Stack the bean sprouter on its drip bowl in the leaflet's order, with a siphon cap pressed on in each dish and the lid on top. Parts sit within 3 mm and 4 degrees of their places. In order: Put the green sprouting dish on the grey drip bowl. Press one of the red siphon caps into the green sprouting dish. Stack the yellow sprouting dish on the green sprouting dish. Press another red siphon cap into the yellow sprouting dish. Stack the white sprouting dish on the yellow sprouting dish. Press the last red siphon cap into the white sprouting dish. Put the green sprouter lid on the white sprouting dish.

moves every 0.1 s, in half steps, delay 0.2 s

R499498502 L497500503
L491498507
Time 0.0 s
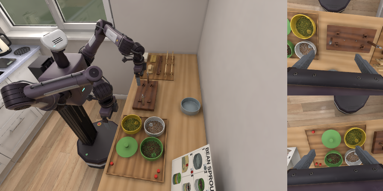C547 R445670366500600500516500599110e371599348 L481669444500600500516500599110e426602497

L482498511
R497498503 L468498519e486484531
L454498529e471474545
L439498535e463472556
L430498540e463478562
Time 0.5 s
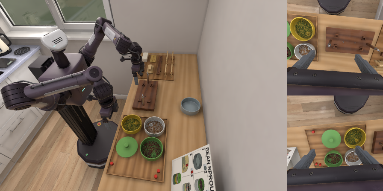C547 R446670366500600500516500599110e371599348 L477669447500600500516500599110e425601501

L426500541e470488564
L429500542e476498565
L434498539e479502558
L441498533e482504548
L454498527e487504535
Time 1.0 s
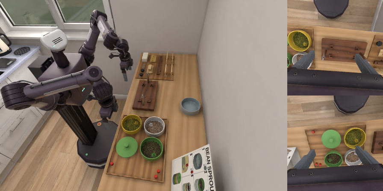C547 R445670366500600500516500599110e371599348 L458669457500600500516500599110e415596519

L468500519e492502523
L480500512
hold
hold
hold
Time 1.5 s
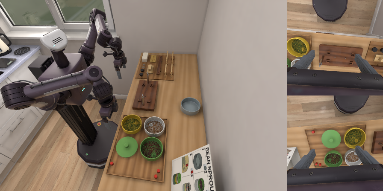C547 R445670366500600500516500599110e372599348 L449669462500600500516500599110e411596529

hold
hold
L495498504
hold
hold
hold
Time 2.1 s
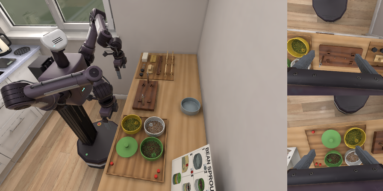C547 R445670366500600500516500599110e372599348 L449669463500600500516500599110e411596529

L498496501
R498500501 L498492501
Re507492494 L496486501e501486498
R497500503e508486490 L497480503e504478499
R497500503e509482487 L499474502e504474499
Re509482487 L499470502e503470497
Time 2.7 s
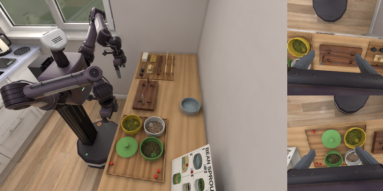C547 R445670366500600500516500599110e372598347 L448666462500600500516500599110e411595529

Re511478487 L498464501e503466497
Re511476487 L498462501e503462497
Re513476486 L499460502e501460498
Re513476488 L497460503e501460498
Re512474490 L496460501e503462497
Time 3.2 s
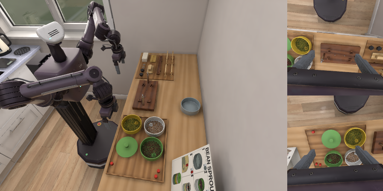C547 R445670366500600500516500599110e373592343 L449657462500600500516500599110e411586529

Re514474490 L498460501e503462497
Re514476490 L499462502e503462497
Re512478492 L499466502e504466499
Re511480495 L497472503e504472499
R499496502e510484497 L497476503e501476498
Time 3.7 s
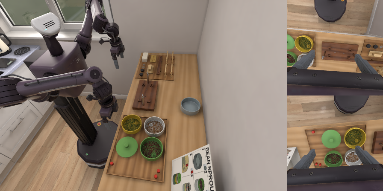C547 R445670366500600500516500599110e376586340 L449646462500600500516500599110e411575529

Re510488497 L497480503e501482498
L498486501e503488497
L498494501
hold
hold
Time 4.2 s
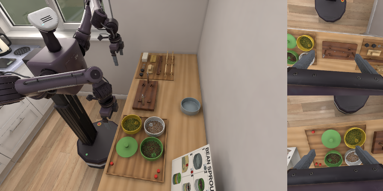C547 R445670366500600500516500599110e377582338 L449641462500600500516500599110e411569530

hold
B502501502
B507506508
B514513517
B522520526
L508502512 B530526535
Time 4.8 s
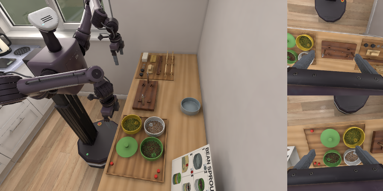C547 R448670368501600501514499599110e380582340 L450641464500600501514499599110e412569531

B536532543
B540537548
B543540552
B545542555
B546543556
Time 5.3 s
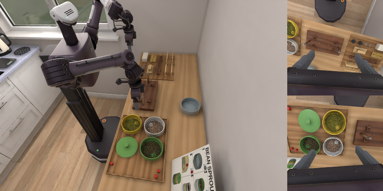C547 R482670400500600500499500600110e414581359 L468641495499600500498500600110e418569552

B545543555
B543540553
B540537549
B535532543
B530527536
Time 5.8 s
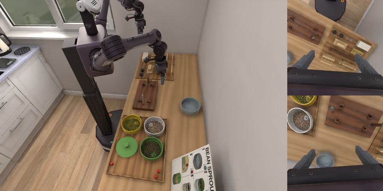C547 R516670449500600500478500597110e459581394 L483641540499600500478500597110e422569585

B523521528
B516514519
B508507509
hold
hold
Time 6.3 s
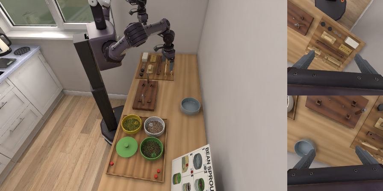C547 R530670479500600500467500594110e482581420 L487641565500600500467500594110e421569605

hold
hold
hold
hold
hold
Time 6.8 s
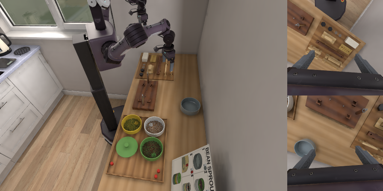C547 R530670477500600501467500594110e483581421 L487641563500600500467500594110e422569605

hold
hold
hold
R497500497
R496502493500498500500
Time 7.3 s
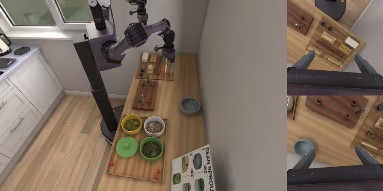C547 R530670478500600500467500594110e483581421 L487641564500600500467500594110e422569605

R491502484500494500500
R487500475500492500495
R482502465500492500500
R481506460500488500491
R481506453500486500500
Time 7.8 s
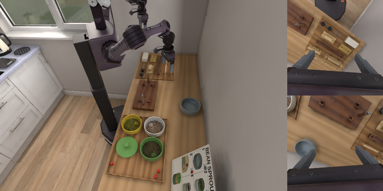C547 R528670473500600500463500593110e481583418 L487641564500600500467500594110e422569605

R479506448500486500487e466500474
R477508440499484498500e455496473
R472510435498482499495e451498472
R469512432498480501500e449500475
R470510427500478500494e443494480
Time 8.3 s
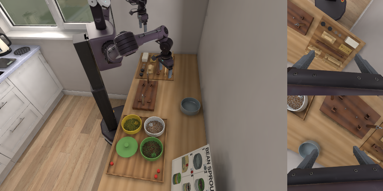C547 R523673458500600501450499587092e472585408 L487641564500600500467500594110e422569605

R468514422500478500500e438498478
R463518417498476501494e440506477
R462518415498476501500e437504482
R463516413498476501494
R462518413498474501500
